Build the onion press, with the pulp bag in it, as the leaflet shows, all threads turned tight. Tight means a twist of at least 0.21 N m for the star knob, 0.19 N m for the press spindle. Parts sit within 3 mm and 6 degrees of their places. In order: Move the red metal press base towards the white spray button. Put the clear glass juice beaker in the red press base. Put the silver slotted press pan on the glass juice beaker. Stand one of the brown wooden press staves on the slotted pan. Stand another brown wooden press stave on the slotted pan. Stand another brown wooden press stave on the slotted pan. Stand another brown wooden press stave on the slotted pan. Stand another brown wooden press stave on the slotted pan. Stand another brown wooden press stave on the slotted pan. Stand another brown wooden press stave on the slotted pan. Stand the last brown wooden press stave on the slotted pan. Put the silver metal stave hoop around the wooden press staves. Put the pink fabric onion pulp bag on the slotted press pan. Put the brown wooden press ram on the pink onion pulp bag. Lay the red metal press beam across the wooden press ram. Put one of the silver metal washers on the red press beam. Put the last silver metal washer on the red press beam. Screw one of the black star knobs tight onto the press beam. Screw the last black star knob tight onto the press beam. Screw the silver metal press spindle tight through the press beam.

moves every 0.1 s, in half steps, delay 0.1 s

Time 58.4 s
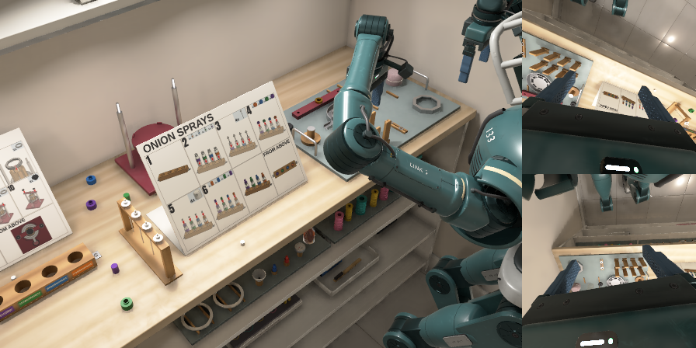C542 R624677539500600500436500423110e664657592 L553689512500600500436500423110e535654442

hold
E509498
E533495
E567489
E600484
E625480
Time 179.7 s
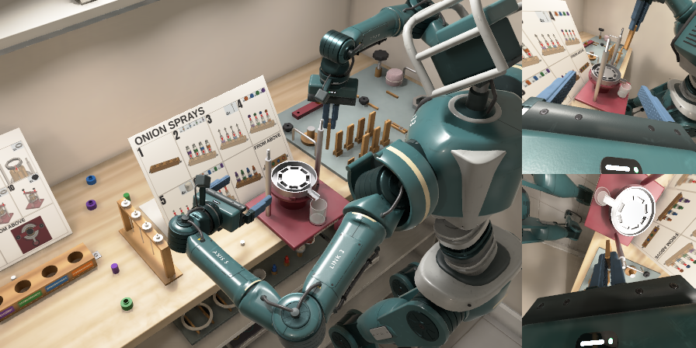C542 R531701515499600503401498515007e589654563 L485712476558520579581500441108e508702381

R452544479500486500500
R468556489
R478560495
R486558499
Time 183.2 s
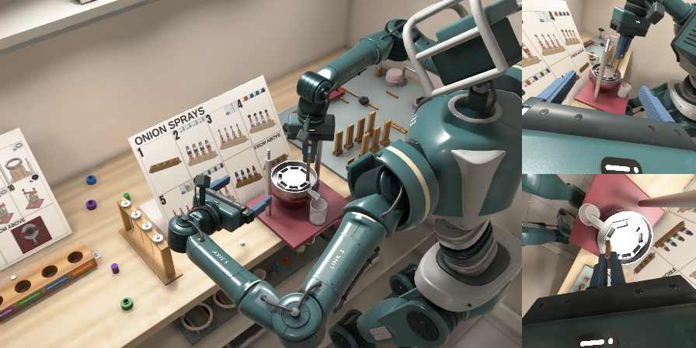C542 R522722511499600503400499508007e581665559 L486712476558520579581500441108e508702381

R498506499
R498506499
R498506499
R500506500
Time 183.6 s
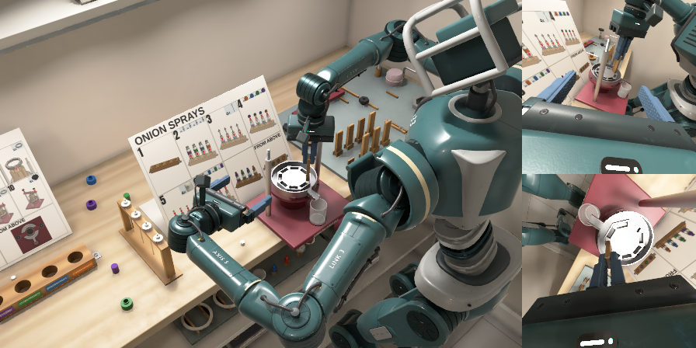C542 R522723511499600503400499508007e580666559 L486712476558520579581500441108e508702381

R500506500
R500504500
R500502500
R500502500
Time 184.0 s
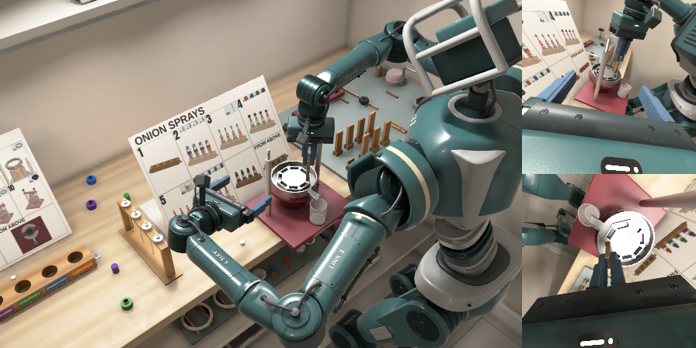C542 R522724511499600503400499508007e580666559 L486712476558520579581500441108e508702381

hold
hold
R500504500
R500506500
hold
hold
R500504500
R500502500
hold
hold
R500502500500500500512
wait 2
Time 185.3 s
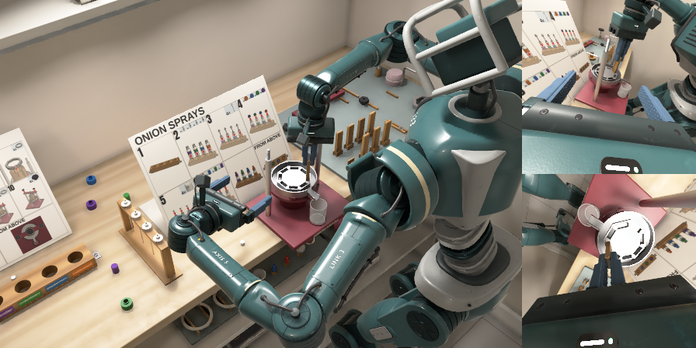C542 R522724511499600503400498508015e580666559 L486712476558520579581500441108e508702381

hold
hold
hold
R503480503
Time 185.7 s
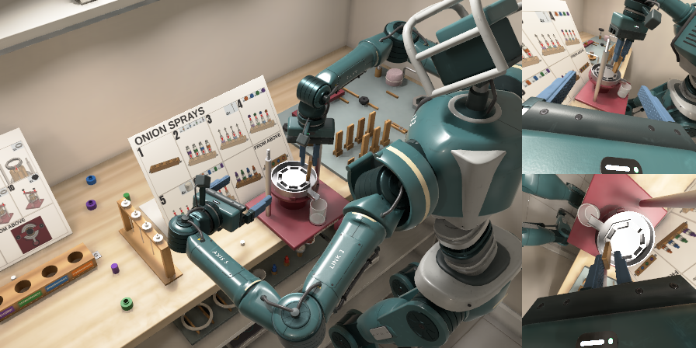C542 R522724511499600503400498508019e580666559 L485712476558520579581500441108e508702381

R507462503500500500503
R515454507500502500500
R520458511500506500500e518470512
R526466513498516499500
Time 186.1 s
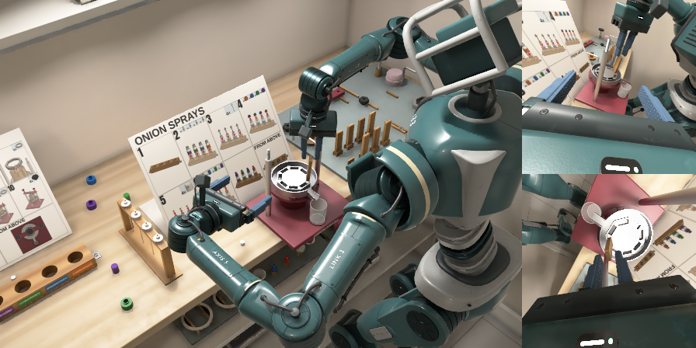C542 R524717512498600503400498509022e583662560 L486712476558520579581500441108e508702381

R533474517498526499503
R538484520498532499500
R540488527497534497500
R540494533497534497500
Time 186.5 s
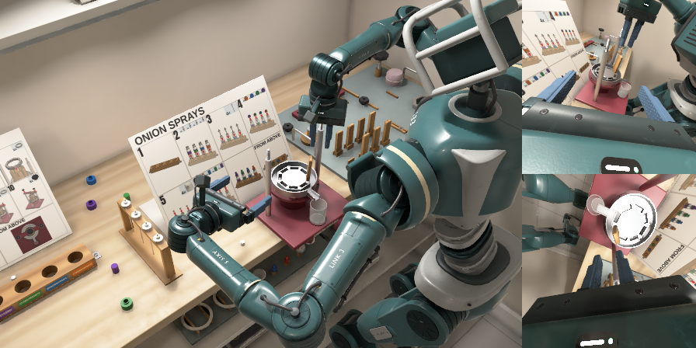C542 R530712515499600502403499525025e587659564 L485712476558520579581500441108e508702381

R542498540498534499500
R545502549498534499500
R549506566501534498504
R550510569500532500500
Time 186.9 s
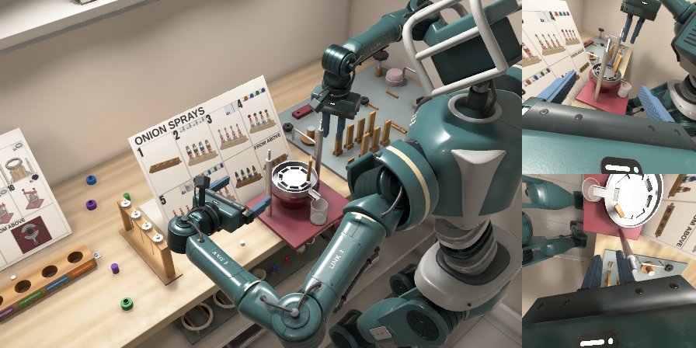C542 R540712525500600500414500550025e600658575 L485712476558520579581500441108e508702381

R548514568500530500500
R549518566498526499497
R552524566498522499500
R553528561501518498500
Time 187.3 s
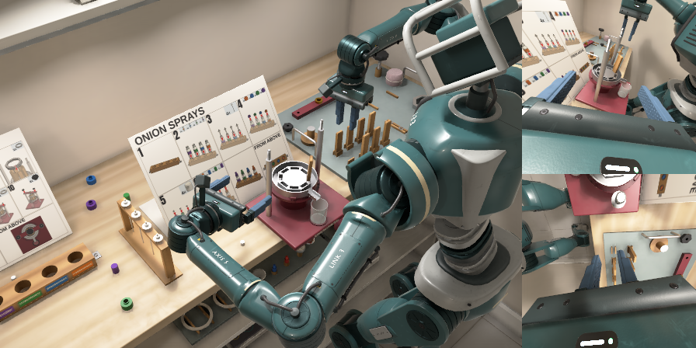C542 R551715539500600499426500567026e615661584 L485712476558520579581500441108e509702381

R551532557501516498500e569514526
R548540552501516498500
R541544544500514500500
R533548535500508500500
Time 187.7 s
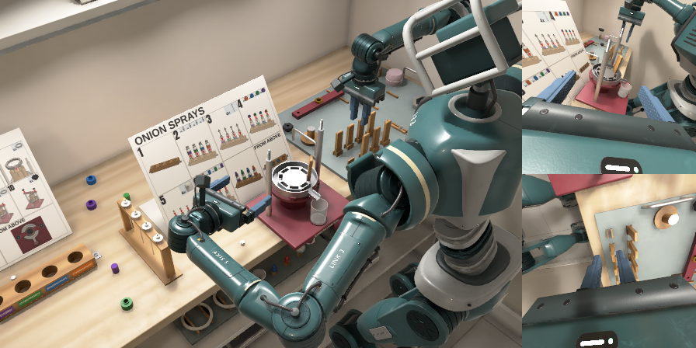C542 R561723551500600500435501576026e629665589 L485712476558520579581500441108e509702381

R527550527
R517550517
R512546510
R506528505
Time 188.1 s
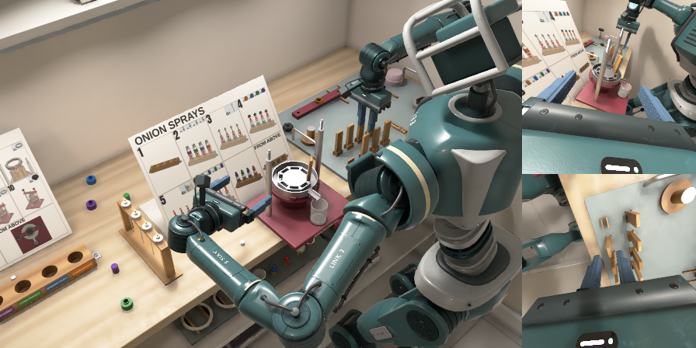C542 R566733556500600500436501577026e634671590 L486712476558520579581500441108e509702381

R503512503
hold
hold
R498504499500500500503
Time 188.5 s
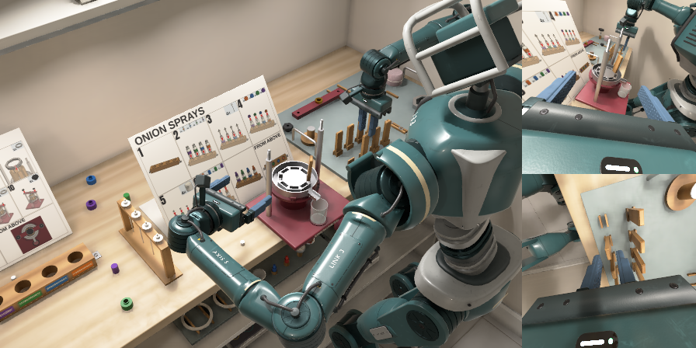C542 R567736557500600500436501577026e634672590 L485712476558520579581500441108e508702381

R498508499500500500496
R498514499
R498518499
R497520497
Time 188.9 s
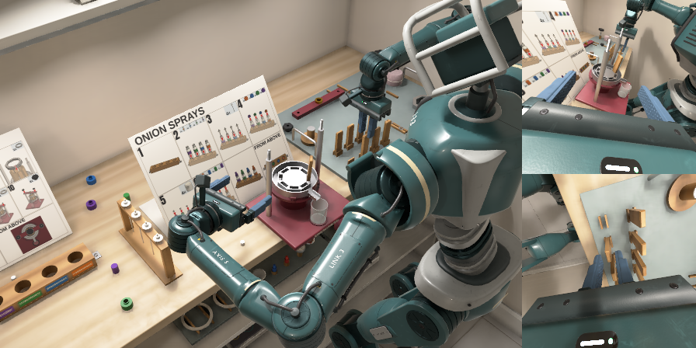C542 R567738556501600500436501577022e634672590 L485712476558520579581500441108e508702381

R497520497500500500497
R498518499
R498514499
hold
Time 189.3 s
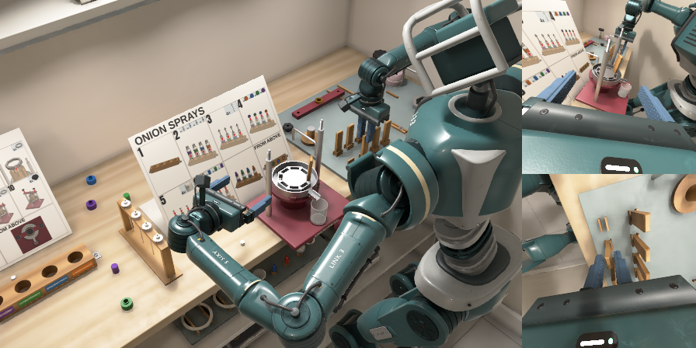C542 R566742556501600500436501577019e632675591 L486712476558520579581500441108e508702381

hold
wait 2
R499500502500500500494
hold
R500500500500500500494
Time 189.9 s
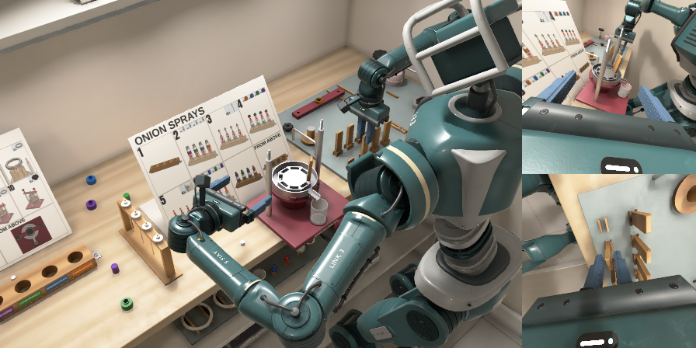C542 R566742556501600500436501577013e632675591 L485712476558520579581500441108e508702381

R501500498500500500496
R500500500500500500497
hold
hold
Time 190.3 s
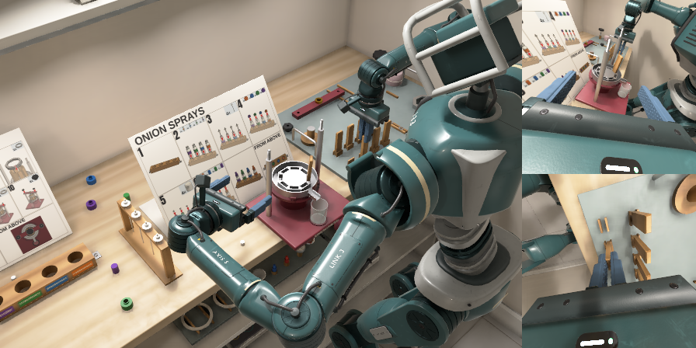C542 R566742556501600500436501577007e632675591 L486712476558520579581500441108e508702381

R500500500502500501497
hold
hold
hold
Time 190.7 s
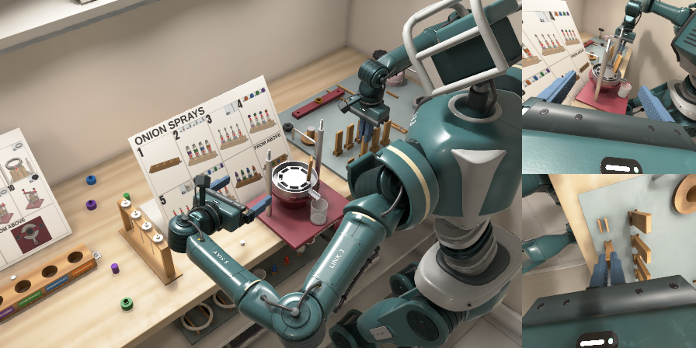C542 R566742556500600500436500577007e632675591 L486712476558520579581500441108e508702381

R500480500e501482498
R500458500
R500440500
R498432499
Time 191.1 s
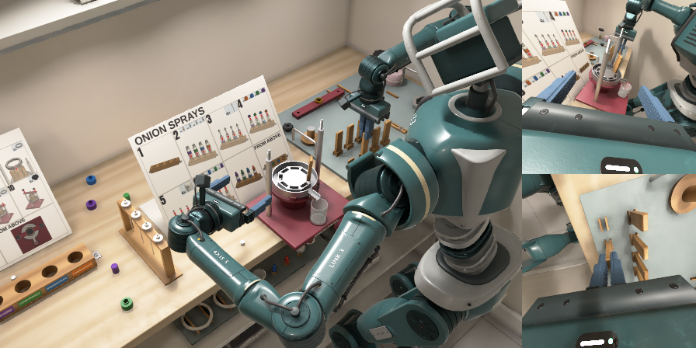C542 R566737556500600500436500577007e633670590 L485712476558520579581500441108e508702381

R495426496502500501500
R491424492503500503500
R484426482
R476432470502500501500
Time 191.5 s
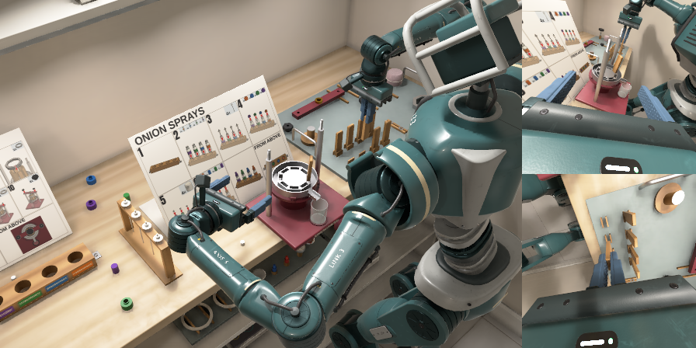C542 R565721555499600502436498577007e632663589 L486712476558520579581500441108e508702381

R469442456e455458479
R462450446
R457456439
R454460437
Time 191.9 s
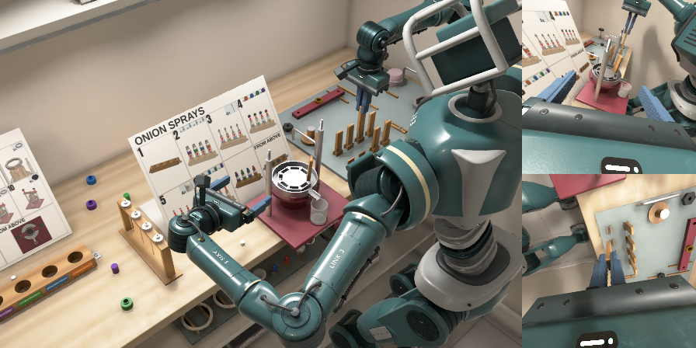C542 R558709545498600502436497577007e621655584 L486712476558520579581500441108e508702381

R451466434500498500500
R451472434
R449480433
R447486431
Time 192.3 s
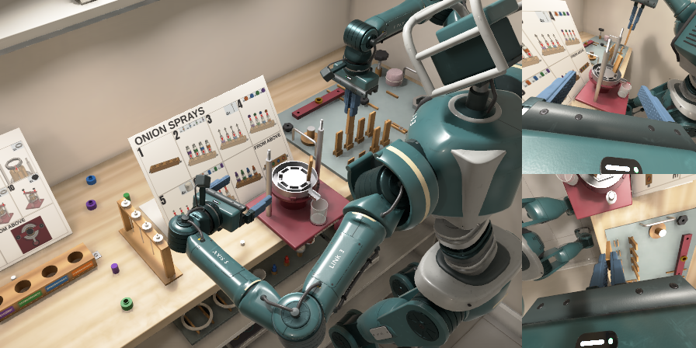C542 R549702533499600502436497577007e610651577 L486712476558520579581500441108e508702381

R445488432
R442490435
R440494438
R437500438
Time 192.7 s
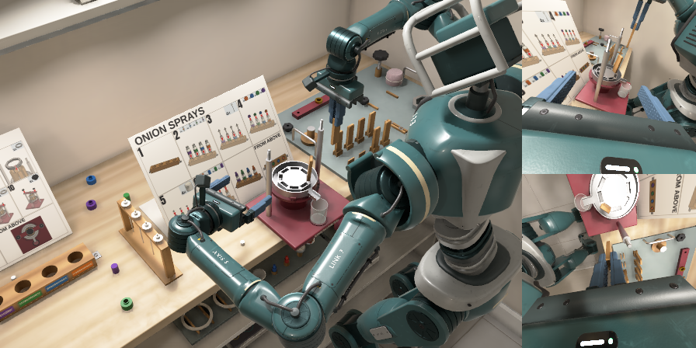C542 R536700517499600502436498577007e592648563 L486712476558520579581500441108e508702381

R439508445
R445518453
R457534467
R468548479e475518477
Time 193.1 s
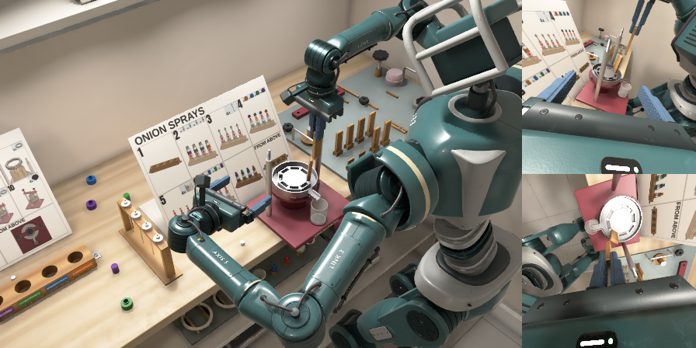C542 R524702506499600502436498577007e582651552 L485712476558520579581500441108e508702381

R479558494
R486562501
R492560506
R495548506
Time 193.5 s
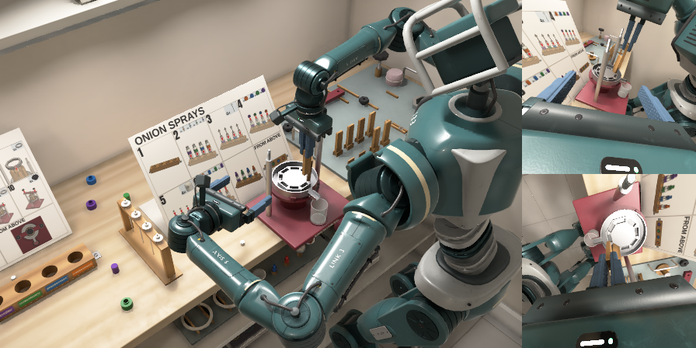C542 R519714504499600502436498577007e578656551 L485712476558520579581500441108e509702381

R497528503
hold
hold
hold
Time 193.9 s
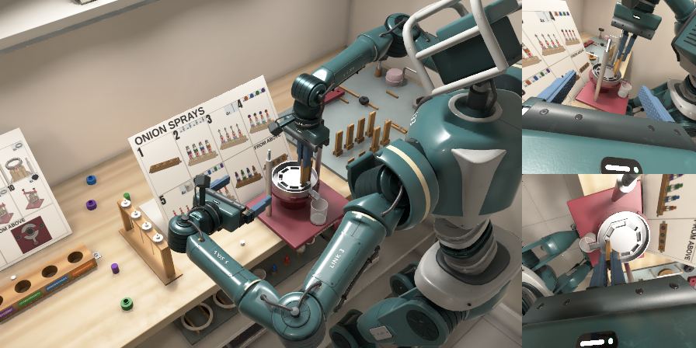C542 R519719505498600502436497577007e578658551 L485712476558520579581500441108e509702381

hold
hold
R500498500
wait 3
R500502500500498500500
hold
R500504500500498500500
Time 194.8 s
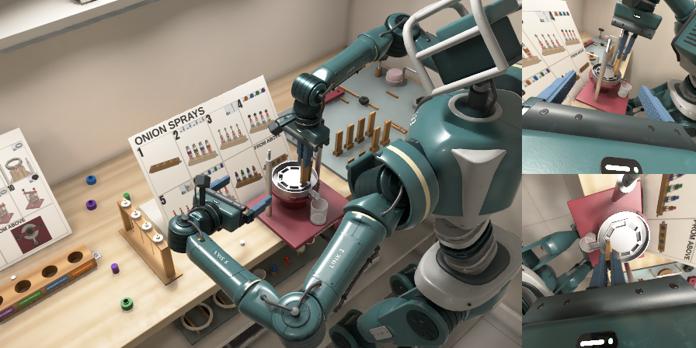C542 R519719505498600502435497576007e578658551 L485712476558520579581500441108e508702381

R500506500
R500508500
R501508498
R501508498
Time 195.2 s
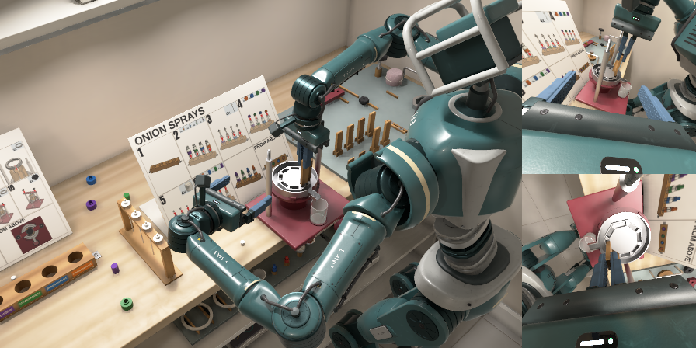C542 R519720505498600502435497576007e578659552 L485712476558520579581500441108e508702381

R500508500
hold
R499504502
hold
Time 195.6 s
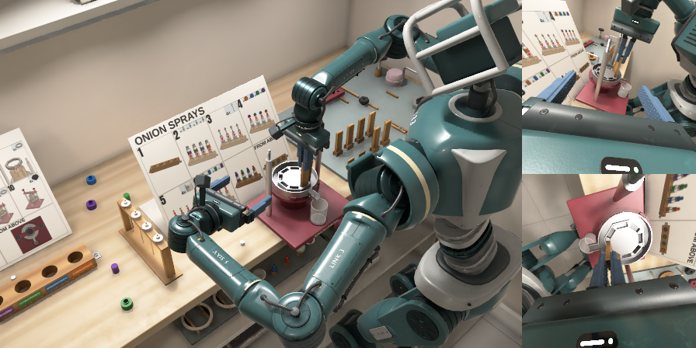C542 R519722505498600502435498576007e578659552 L486712476558520579581500441108e509702381

hold
hold
R499502502
R499504502
R499506502
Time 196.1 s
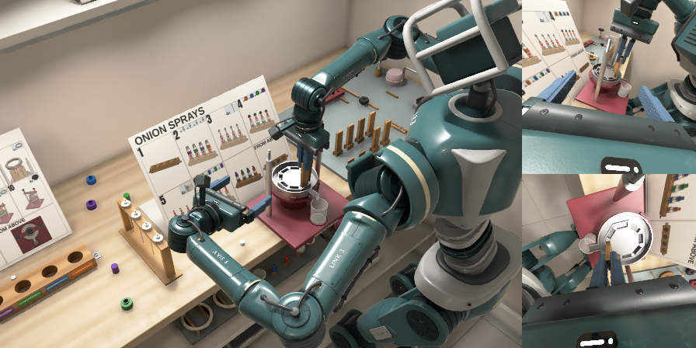C542 R519722505499600502435498576007e578660552 L486712476558520579581500441108e509702381

R499506502
R500506500
R500506500
R500508500
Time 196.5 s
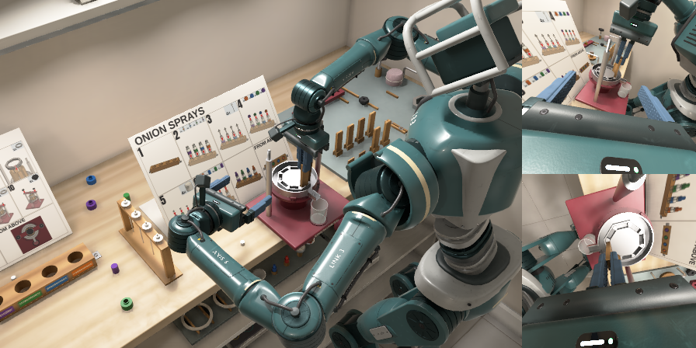C542 R519724505498600502435498576007e577660552 L485712476558520579581500441108e508702381

hold
R500504500
R500504500
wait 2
R500502500
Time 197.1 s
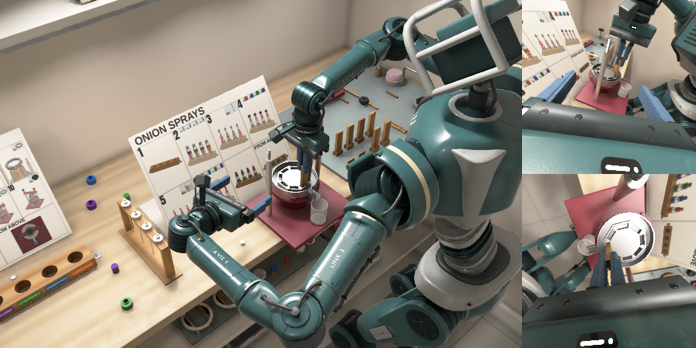C542 R519724505499600502435498576007e577661552 L486712476558520579581500441108e509702381

R499500502
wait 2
R500500500
hold
R500500500500498500512
hold
R500500500500500500500
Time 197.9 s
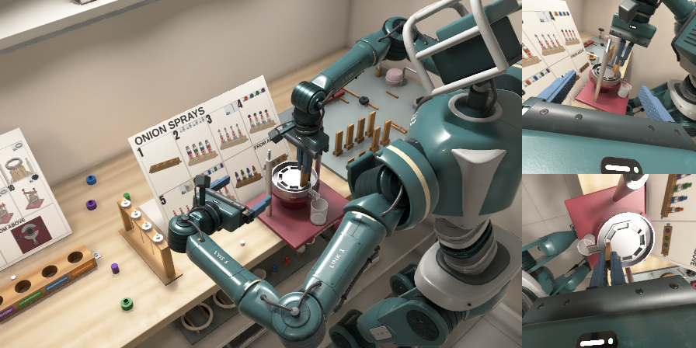C542 R519724505499600502434498575016e577661552 L485712476558520579581500441108e508702381

hold
hold
hold
hold
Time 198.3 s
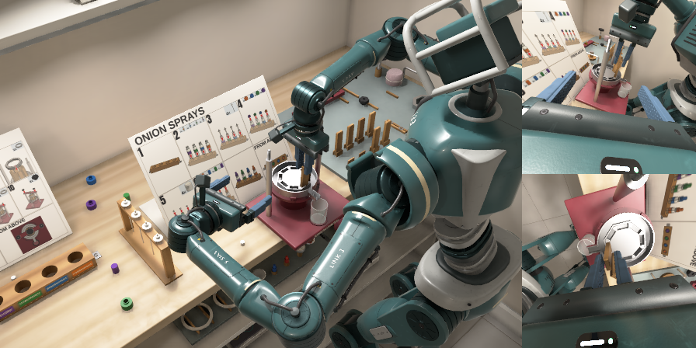C542 R519724505499600502434498575019e577661552 L485712476558520579581500441108e508702381

hold
R503480500
R507460503500500500503
R517452511
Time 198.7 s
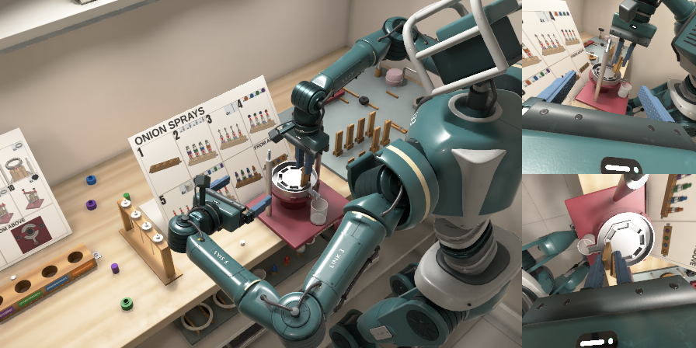C542 R519722505499600502434498575019e578659552 L485712476558520579581500441108e508702381

R528456520500500500505
R540462533498500499500
R553472543497502497500
R562482553
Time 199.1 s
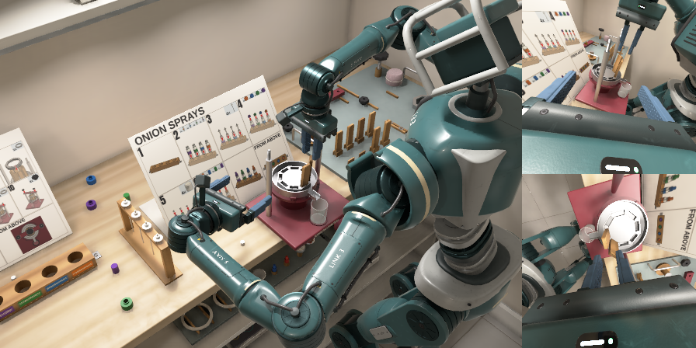C542 R526713510499600501434498575024e586654560 L485712476558520579581500441108e508702381

R566492559498502496500
R559498564
R555504568498502499505
R552508573
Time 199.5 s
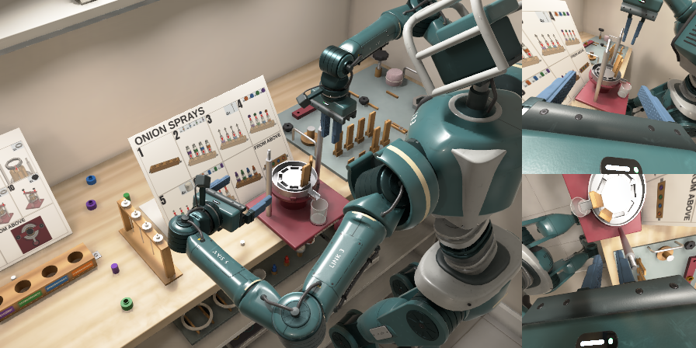C542 R539711523500600500435500576024e599654573 L485712476558520579581500441108e509702381

R550512574
R552514573501500498497e571508540
R554516570
R559516566
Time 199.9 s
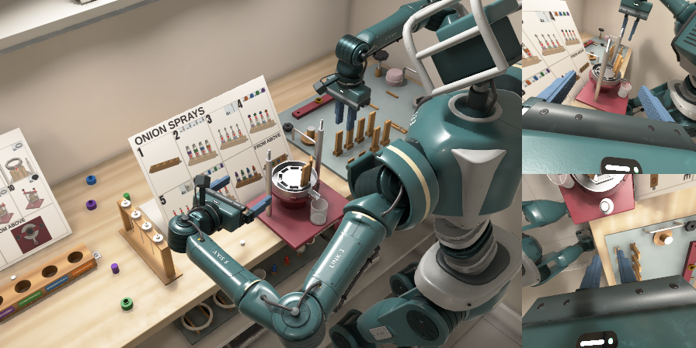C542 R550714539500600500436500577026e614656582 L485712476558520579581500441108e509703381

R563520565
R565522563
R563524559
R560528554498502499500
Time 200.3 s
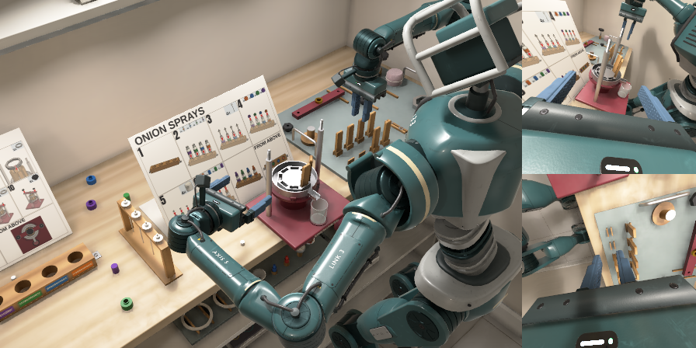C542 R563718552500600500436500577026e632661588 L486712476558520579581500441108e508702381

R555536550498502499503e571520511
R544546541
R533558532501500498495
R520566519
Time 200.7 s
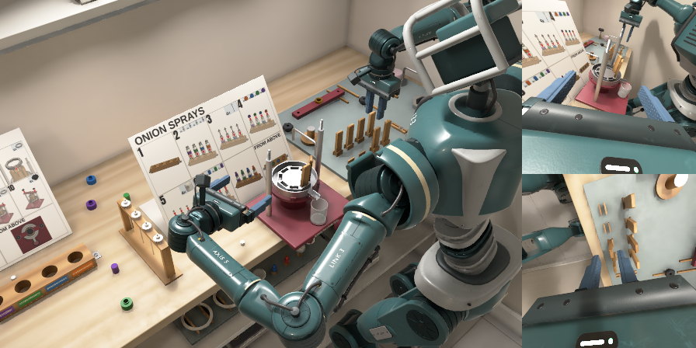C542 R574727562500600499437501577029e644667590 L486712476558520579581500441108e509702381

R512564510
R505558504
R502550501
R500530500
